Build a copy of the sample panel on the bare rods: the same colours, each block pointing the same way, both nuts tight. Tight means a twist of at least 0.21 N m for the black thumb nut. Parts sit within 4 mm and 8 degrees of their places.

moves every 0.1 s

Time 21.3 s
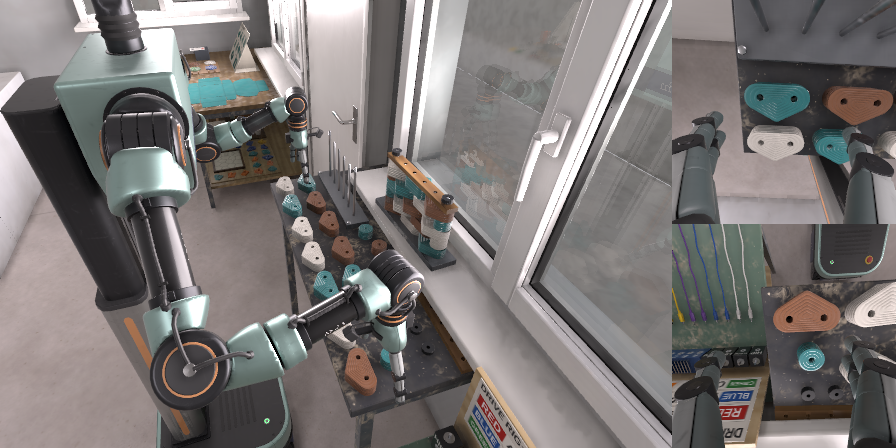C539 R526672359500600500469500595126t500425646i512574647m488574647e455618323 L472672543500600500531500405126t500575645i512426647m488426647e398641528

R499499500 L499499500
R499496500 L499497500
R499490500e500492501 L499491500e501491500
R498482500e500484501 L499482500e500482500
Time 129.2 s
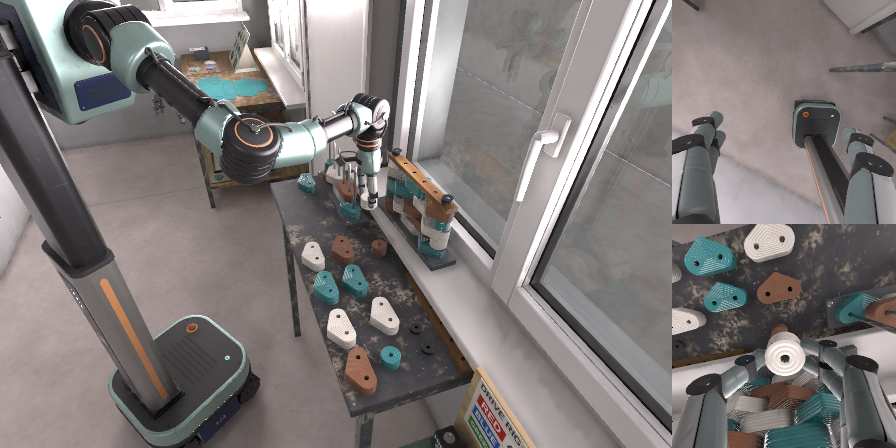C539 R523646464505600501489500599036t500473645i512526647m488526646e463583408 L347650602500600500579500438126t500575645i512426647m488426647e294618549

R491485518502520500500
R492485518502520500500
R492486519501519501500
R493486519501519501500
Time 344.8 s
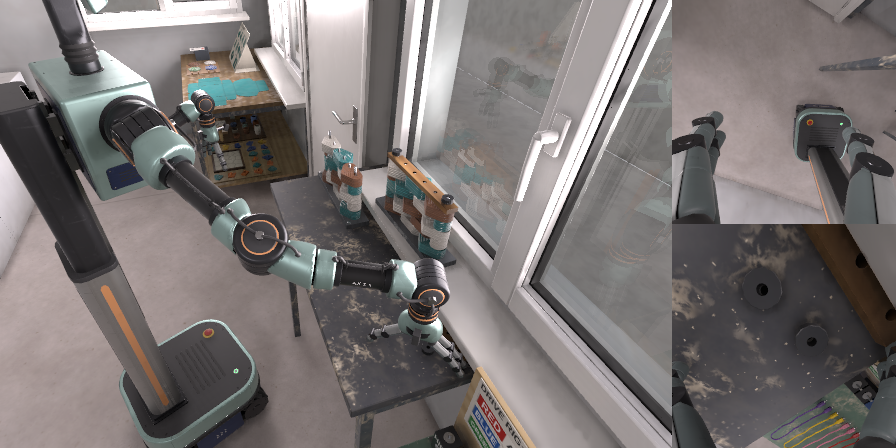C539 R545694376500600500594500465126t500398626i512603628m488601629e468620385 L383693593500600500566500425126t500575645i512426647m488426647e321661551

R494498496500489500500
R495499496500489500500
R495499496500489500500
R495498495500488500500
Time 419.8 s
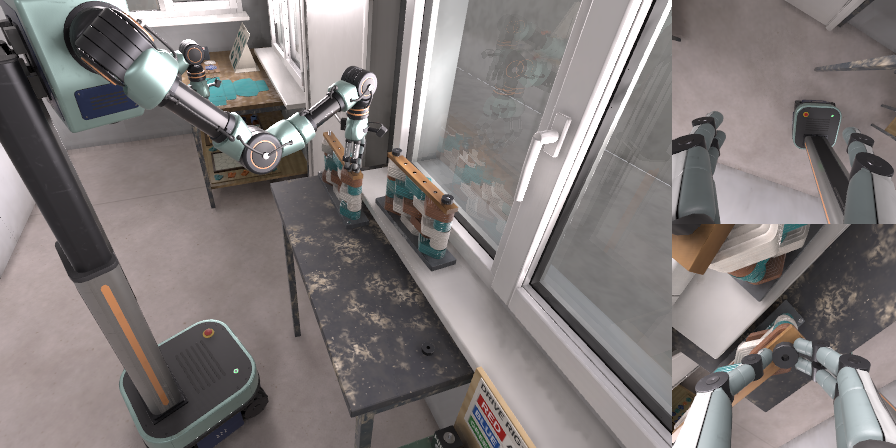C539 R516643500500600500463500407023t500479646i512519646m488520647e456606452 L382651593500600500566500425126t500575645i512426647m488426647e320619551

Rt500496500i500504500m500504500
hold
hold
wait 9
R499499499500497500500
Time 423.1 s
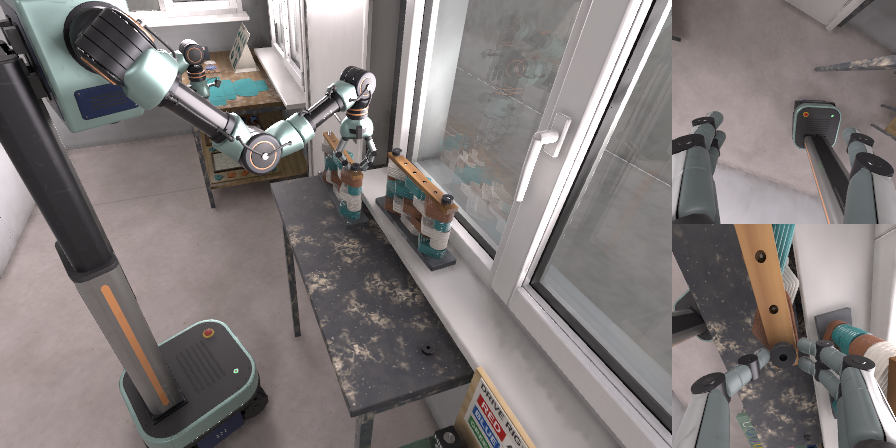C539 R516643499500600499598500522030t500476646i512523646m488523647e455607452 L382651593500600500566500425126t500575645i512426647m488426647e320619551

R499499499500468500500
R499499499500468500500
R499499498500468500500
R499499498500469500500
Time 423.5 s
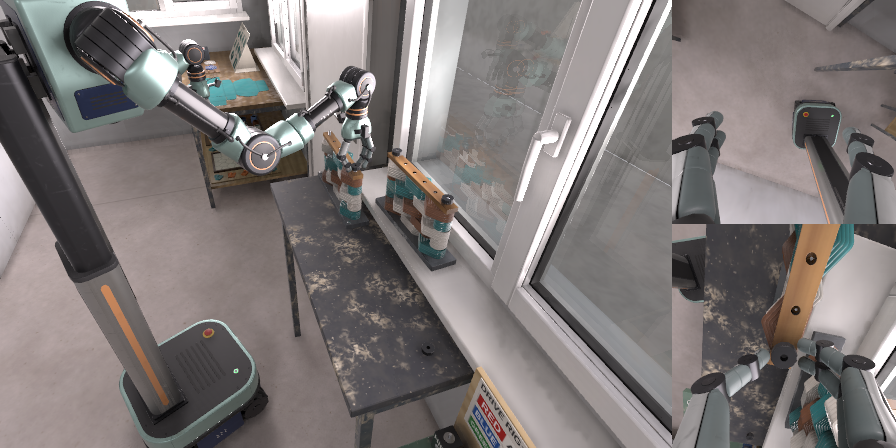C539 R516643499501600500577500564030t500476646i512523646m488523647e455607452 L382651593500600500566500425126t500575645i512426647m488426647e320619551

R500499499500469500500
R500499500500469500500
R500499499500473500500
R499499499500483500500
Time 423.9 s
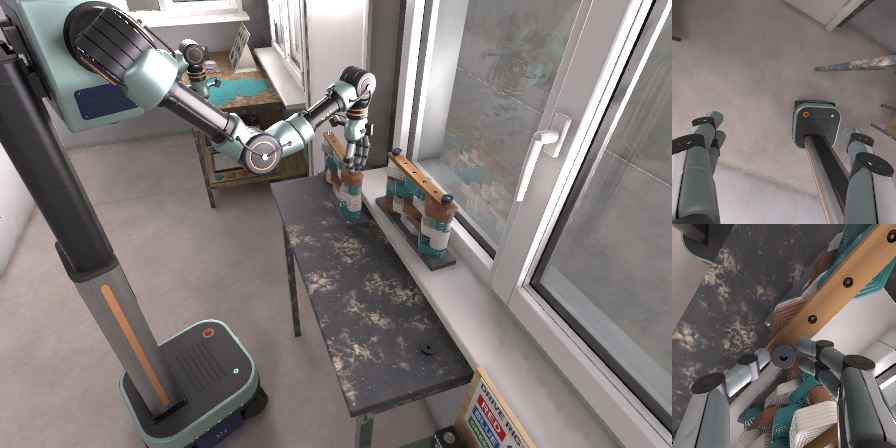C539 R516643499501600500542500591030t500476646i512523646m488523647e455607452 L382651593500600500566500425126t500575645i512426647m488426647e320619551

hold
hold
hold
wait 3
Rt500506500i500496501m500495500
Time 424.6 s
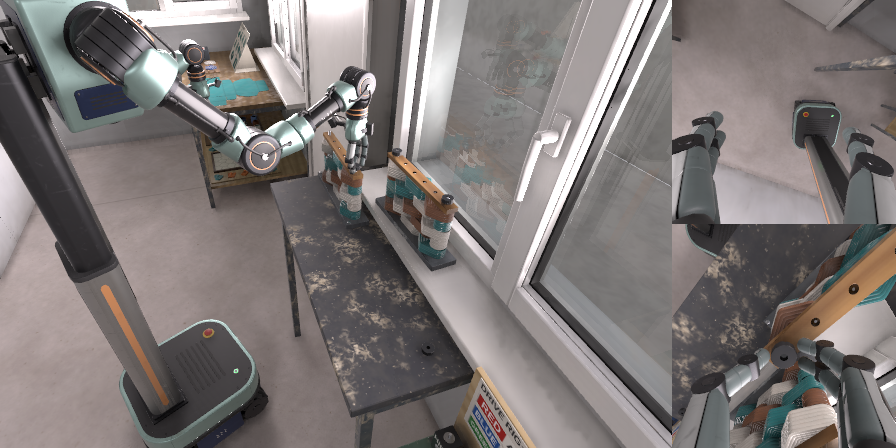C539 R516643499501600500537500593030t500476646i512523646m488523647e455607452 L382651593500600500566500425126t500575645i512426647m488426647e320619551

hold
Rt500506500i500495500m500495500
Rt500500499i500494500m500495500
Ri500494500m500495500
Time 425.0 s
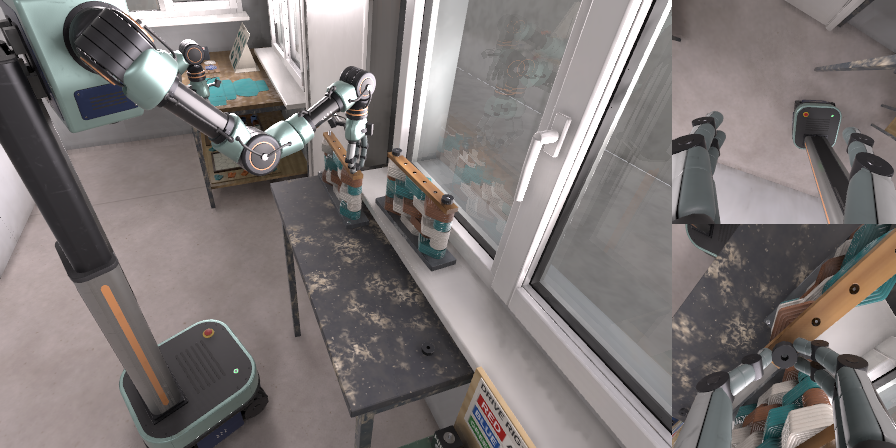C539 R516643499501600500538500593022t500479646i512518647m488518647e455607452 L382651593500600500566500425126t500575645i512426647m488426647e320619551

Rt500505499i500497499m500498499
Rt500510498i500496498m500496498
Rt500513496i500494497m500494497
Rt500513495i500493497
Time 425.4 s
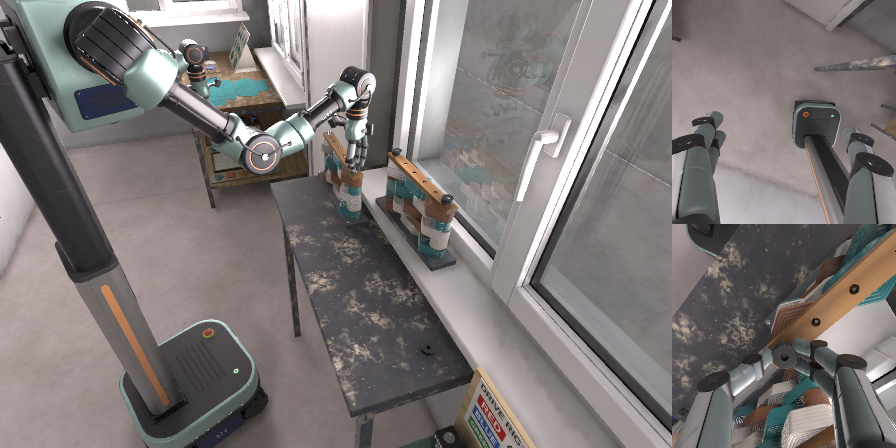C539 R516643499501600500538500593019t500480646i512517647m488517646e455607452 L383651593500600500566500425126t500575645i512426647m488426647e320619551

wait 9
R499499499
hold
hold
hold
hold
hold
hold
hold
R499498500500505500500
R499499500500518500500
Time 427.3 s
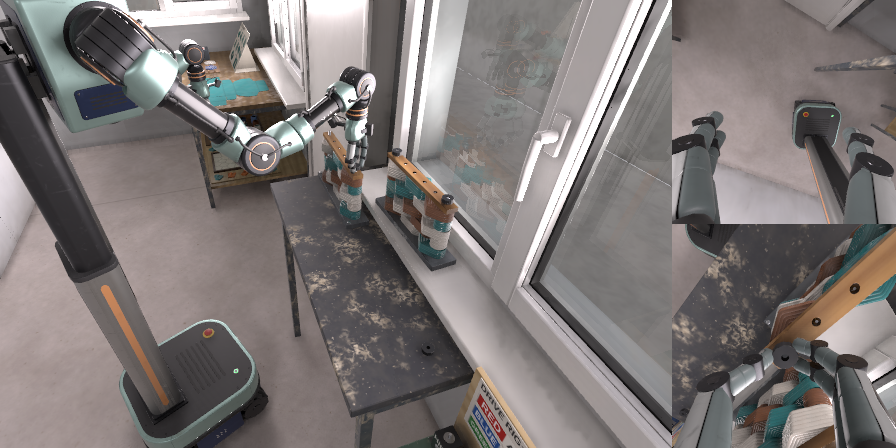C539 R516643499501600500540500592019t500481645i512517647m488517646e455607452 L383651593500600500566500425126t500575645i512426647m488426647e320619551

R499499499500530500500
R498498499500536500500
R499499500500538500500
R499499500500537500500
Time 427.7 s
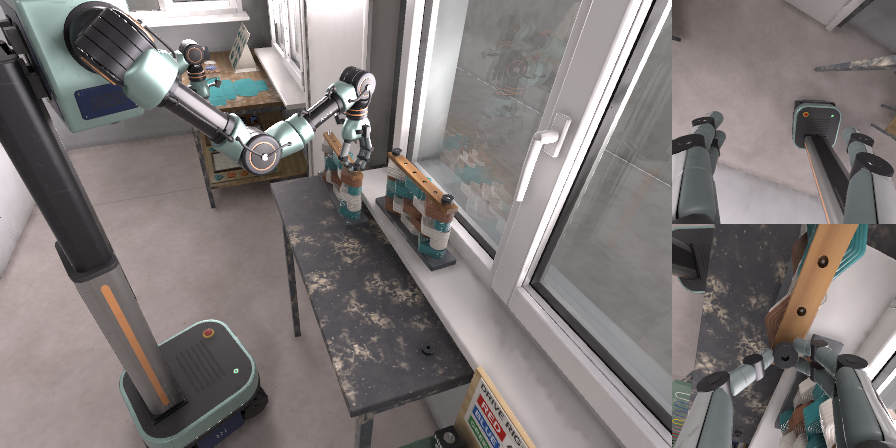C539 R516643499500600499574500568019t500481645i512518647m488517646e455607452 L383651593500600500566500425126t500575645i512426647m488426647e320619551

R499498500500537500500
R499499499500537500500
R499499499500537500500
R499498499500537500500
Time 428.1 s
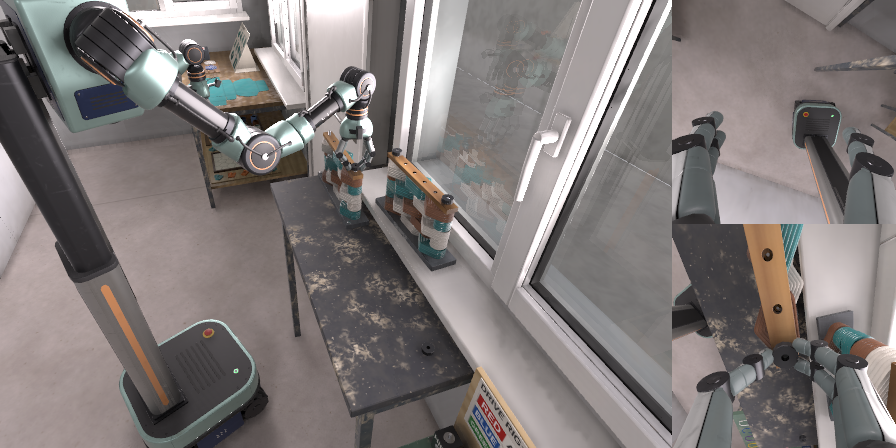C539 R516643499500600499599500514019t500481645i512517647m488517646e455607452 L383651593500600500566500425126t500575645i512426647m488426647e320619551

R499498499500538500500
R499499499500537500500
R499499499500536499500
R499498499500537499500
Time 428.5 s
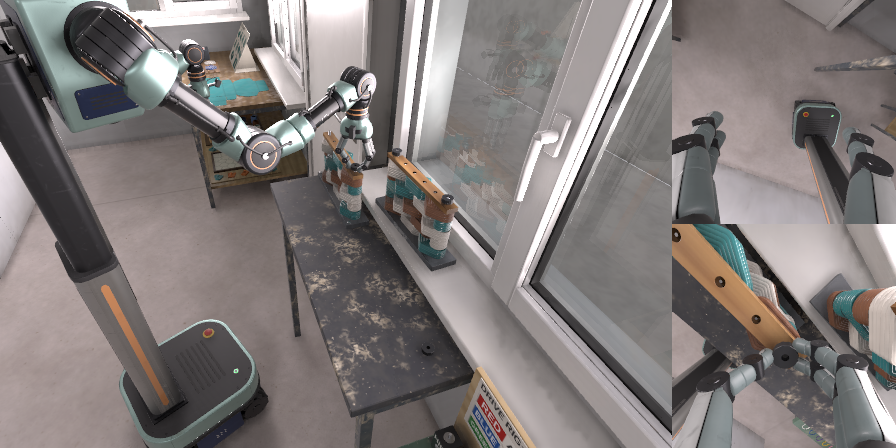C539 R515643499500600499592500460019t500481645i512517647m488517646e455607452 L383651593500600500566500425126t500575645i512426647m488426647e320619551

R499499499500537500500
R499499499501537500500
R499498499501538500500
R499498499500538500500
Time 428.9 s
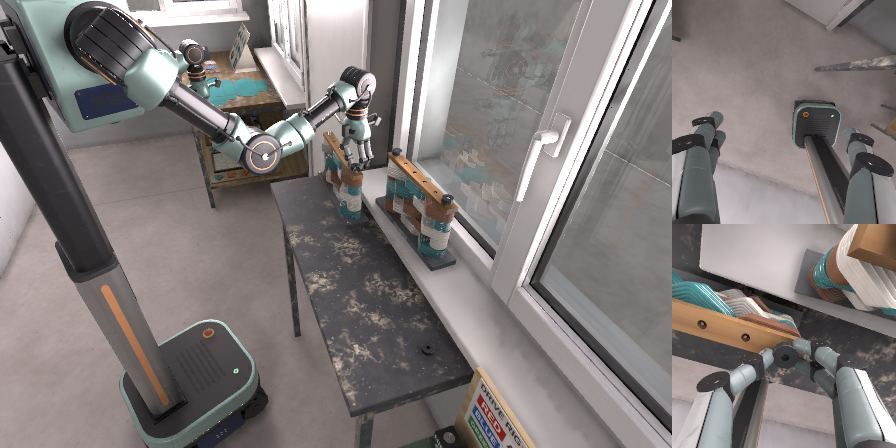C539 R515643500500600500559500419019t500481645i512518647m488517646e455607452 L383651593500600500566500425126t500575645i512426647m488426647e320619551

R499499499500533500500
R499499499500519500500
hold
hold
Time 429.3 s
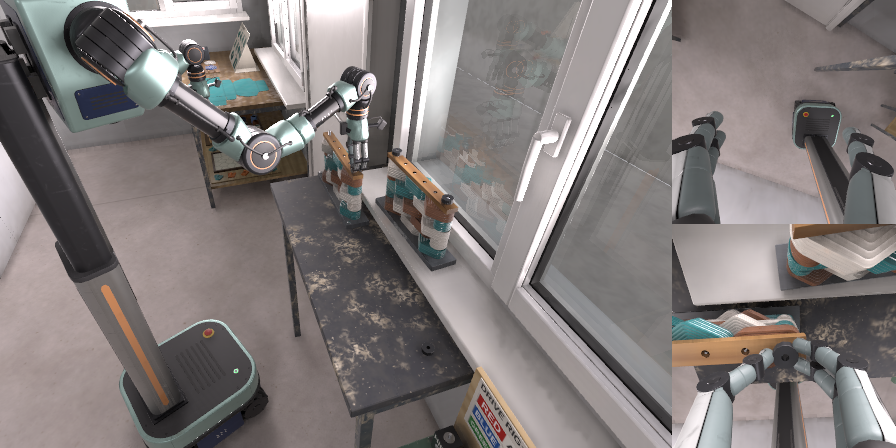C539 R516643500500600500531500405019t500481645i512518647m488517646e455607452 L383651593500600500566500425126t500575645i512426647m488426647e320619551

Rt500510497i500493498
Rt500504499i500497499m500497499
Rt500499500i500501500m500501500
Rt500498500i500502500m500502500
Rt500497500i500503500m500503500
Rt500497500i500504500m500504500
Rm500503500
